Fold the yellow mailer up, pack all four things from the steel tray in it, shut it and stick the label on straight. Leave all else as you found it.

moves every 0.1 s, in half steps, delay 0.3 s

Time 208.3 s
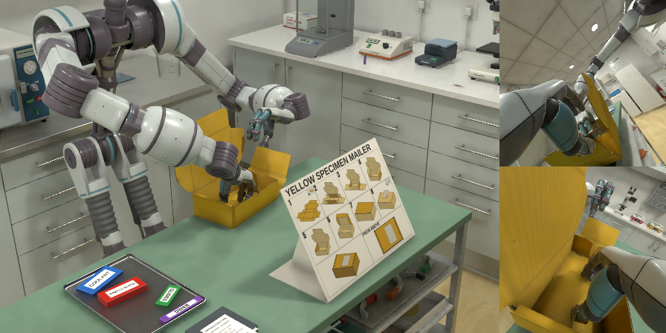C525 R483752719487598513559497581070t521513654i530603655m506604654e383642671 L501721770460562432531579553065t522485653i530399655m506399654e481731914

L483484475
L484484477
L488490482t500499500
Rt501501500 L492494488
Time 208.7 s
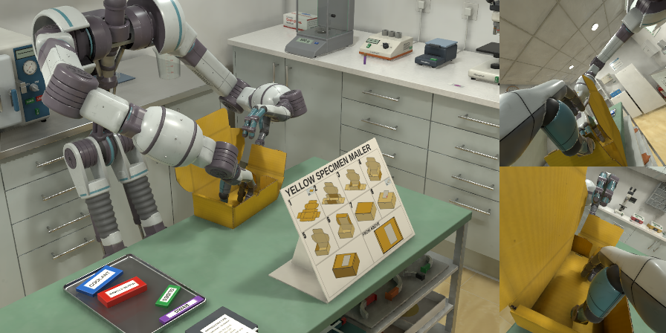C525 R483752719487598513559497581071t521512653i530603655m506604655e383642671 L498717765460562432531579553065t521484653i530399655m506399654e483731911

L498498494
hold
hold
hold
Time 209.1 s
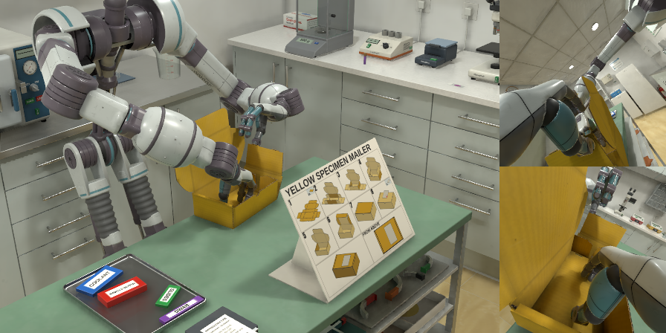C525 R483752719488598513559496581071t521512653i530603655m506604655e383643671 L496716762460562432531579553065t521485653i530399655m506399654e484732909

L494498487t500500499
L484494477e508498487
Rm499504501 L477490465
L474492462t500499500
L473496460t500499501
Rm500503501 L476500463
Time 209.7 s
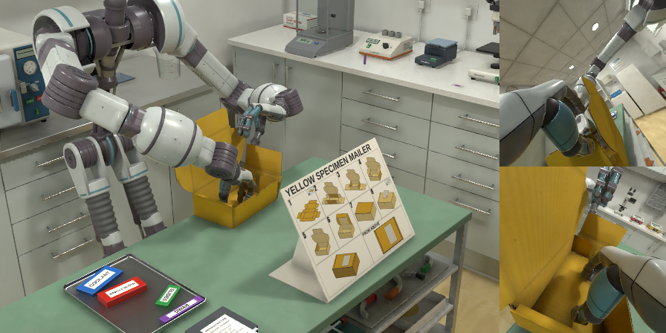C525 R483752719488598513559497581070t521513653i530603655m506604655e383642671 L494715760460562432531579553066t521486653i530399655m506399654e485731907

L478502467
Rt500500501 L479504468
Rm499503502 L483502475
L489502481t501499500
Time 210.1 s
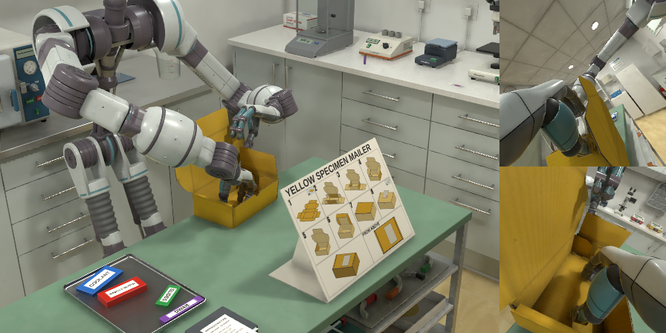C525 R483752719487598513559497581071t522513653i530603655m506604654e383642671 L488714752460562432531579553066t521485653i530399655m506399654e486733901

L495500489
Rm499503502 L501502497
L511502512
L524502529e499490527
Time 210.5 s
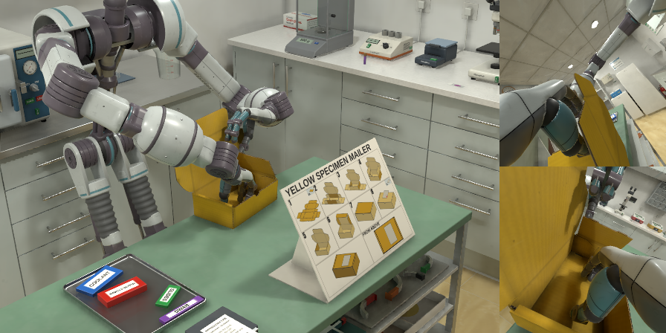C525 R483752719487598513559497581070t522513654i530603655m506603654e384642672 L485714748461562432531579553067t521487653i530399655m506399654e487735898

L534502544e498486537
Rt499499499 L542504552e496486541
L538506547
Rm500503501 L531510539
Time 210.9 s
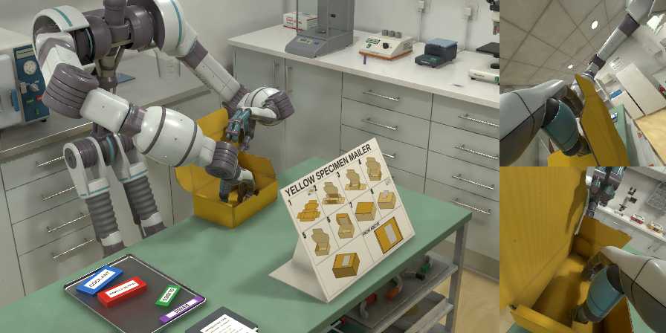C525 R483752719487598513559497581070t522513654i530603655m506604655e383642671 L488714752461562432532579553065t522484653i530399655m506399654e486733903

L524516532
L523520528
Rt501500500 L523520528t499500500
R497512499 L527522530
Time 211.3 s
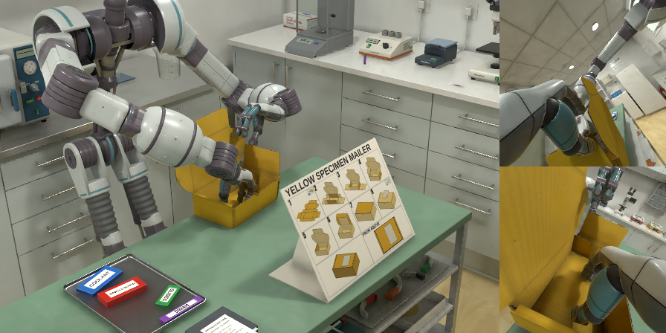C525 R483752719488598513559497581071t521512653i530603655m506604655e383643671 L495715761461562432531579553065t522485653i530399655m506399654e484731909

R497502499m499502501 L534522533502504499500t499501500
R498490501t500503501i500498500m499499501 L540518535503508501500t500501500e509486511
R497488499t500506500i500495500m500495500 L545514539502510499500e517482508
R499492498t500509500i500492500m501490499 L548514540502510499500e519482504
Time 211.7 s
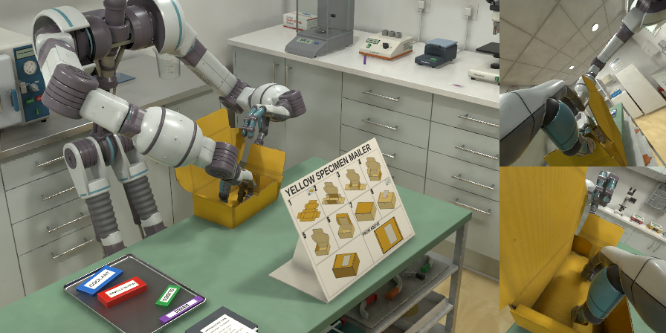C525 R483752719487598513559497581071t521512653i530603655m506604654e383642671 L499719767460562432531579553065t521485653i530399655m506399654e482731912

R497500495t500511500i500490500m501489499 L544516538502512499500
R497500495t500510500i500489500m500489500 L539516529503510501500
R498500494t500509500i500489500m500489500 L534522523504506499500
R498504497t500509500i500489500m500489500 L532526515
